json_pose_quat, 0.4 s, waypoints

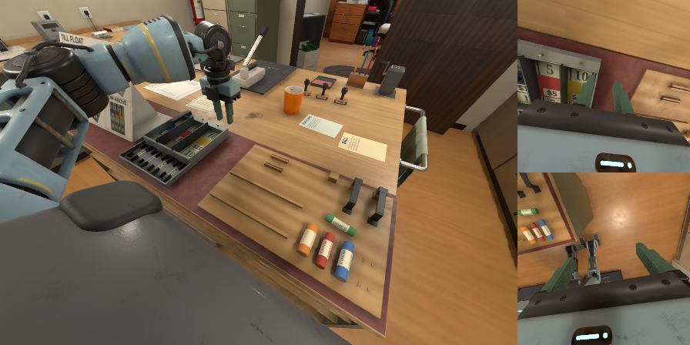R 322 -288 257, 0 0 -100, 0 -100 0, 110. L 570 407 91, 0 1 -100, 0 -100 -1, 33. Base. Head 32 49. Camera 189 41 404, 56 35 -75, 52 -85 0
{"right": {"position": [0.322, -0.288, 0.257], "rotation": [0.000, 1.000, 0.000, 0.000], "gripper": 0.110}, "left": {"position": [0.570, 0.407, 0.091], "rotation": [0.004, -1.000, -0.002, 0.001], "gripper": 0.033}, "base": [0.000, 0.000, 0.000], "head": [0.551, 0.851]}

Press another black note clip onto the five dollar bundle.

{"left": {"position": [0.564, 0.281, 0.092], "rotation": [0.002, -1.000, -0.002, 0.001]}, "head": [0.549, 0.850]}
